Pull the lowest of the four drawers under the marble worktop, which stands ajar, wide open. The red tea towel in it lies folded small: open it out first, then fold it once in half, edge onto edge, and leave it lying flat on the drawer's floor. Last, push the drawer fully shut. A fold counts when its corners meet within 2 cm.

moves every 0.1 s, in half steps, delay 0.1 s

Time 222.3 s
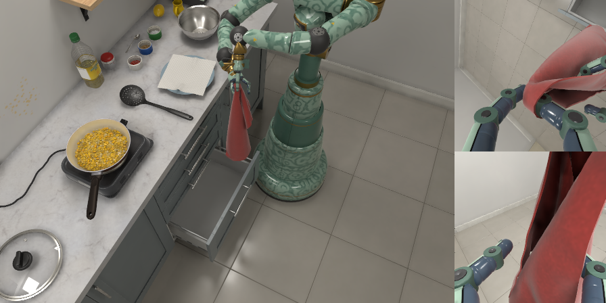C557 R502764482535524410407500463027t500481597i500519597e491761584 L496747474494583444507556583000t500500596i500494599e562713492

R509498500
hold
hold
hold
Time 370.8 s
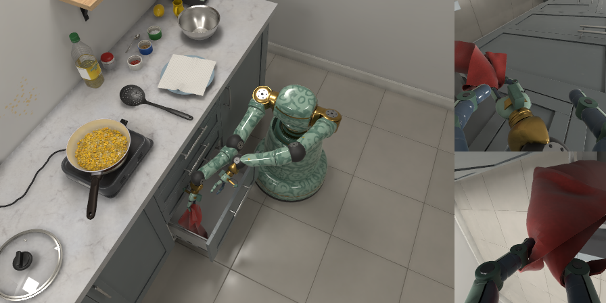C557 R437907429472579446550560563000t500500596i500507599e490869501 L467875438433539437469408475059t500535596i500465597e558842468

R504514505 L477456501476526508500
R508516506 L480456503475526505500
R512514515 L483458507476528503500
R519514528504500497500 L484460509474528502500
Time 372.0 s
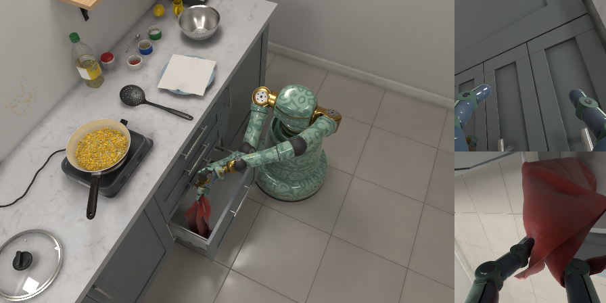C557 R448915446476585453549552570000t500500596i500507599e509892502 L457855444406522473467418547059t500535596i500465597e558833471

R532510542510494498500 L507492508475520480500
R531512544511494501500 L511496506475518478500
R531514544511492501500 L515496501476516476500
R530518545512492499500 L517496498476514476500
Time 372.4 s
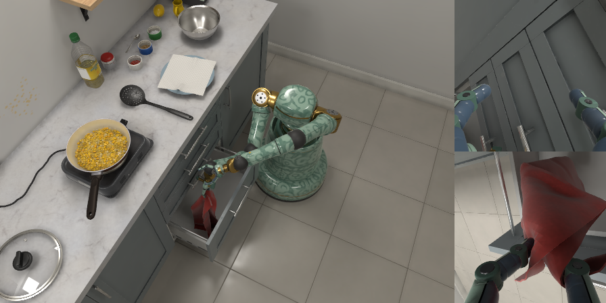C557 R455918455479589459545546576000t500500596i500507599e515899505 L458854445408533481463434566059t500535596i500465597e556827476

R532522546512490499500 L518498496476512476500e492494511
R532524546512488499500 L520500492477510474500e495498509
R530526545511488501500 L523500490477506474500e497494510
R529530544509488500500 L524498488477504474500e496496507
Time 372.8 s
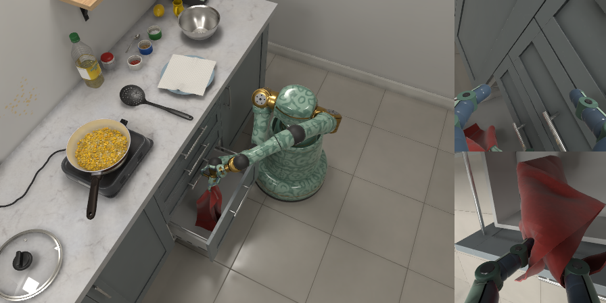C557 R461924465482592465539539583000t500500596i500507599e521905510 L462854443414547481457454578059t500535596i500465597e556824479

R527534544509488500500 L526496484478504473500e495500504
R524536544509488500500e512534542 L527498483480502474500e498502499
R524538544508488502500e506538553 L528496481481500476500e502502496
R525540543508486502500 L529492479483498477500e501502498
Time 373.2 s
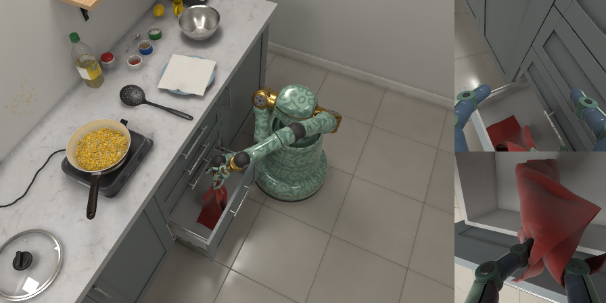C557 R467933475484594469531534589000t500500596i500507599e525912519 L467854439424560474452476584059t500535596i500465597e556823480

R522536539506488501500 L529490479483496477500e500502500
R520532535506490501500 L530490482484496478500e501502498
R515526528506494501500e504516531 L527490483485496481500e501502498
R512520520505496498500e494516533 L525490484486496484500e499504497
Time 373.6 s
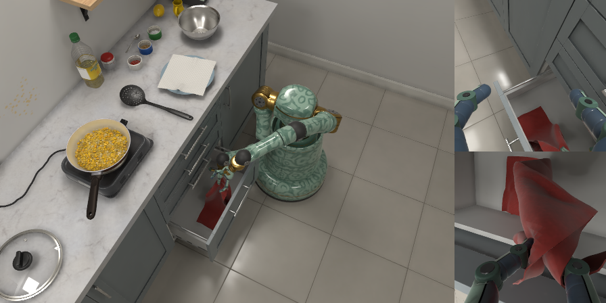C557 R471940482486595473524530592000t500500596i500507599e528916527 L473852434436568464447494585059t500535596i500465597e557821480

R507510513 L516494491491498491500
R504502505
hold
L504498502
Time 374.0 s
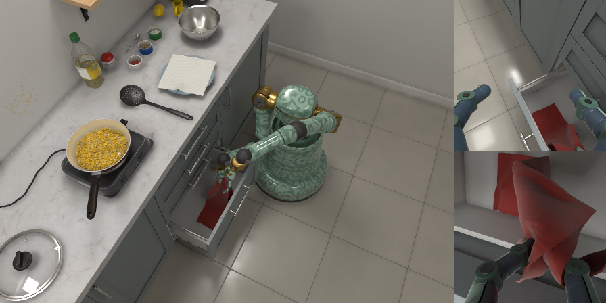C557 R472942484487596474523528593000t500500596i500507599e527918530 L475852433439569461446500584059t500535596i500465597e557821480

hold
hold
R500498500
R498498499
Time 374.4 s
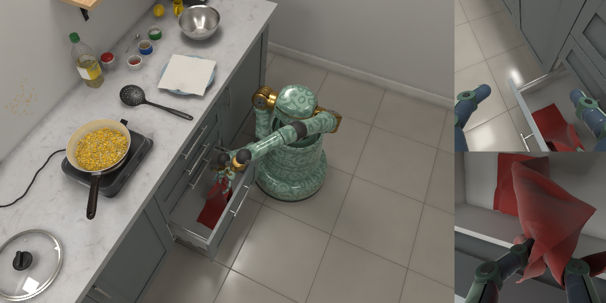C557 R472942484487596474523528593000t500500596i500507599e527918530 L475852433439569461446500584059t500535596i500465597e557821480

hold
hold
hold
hold
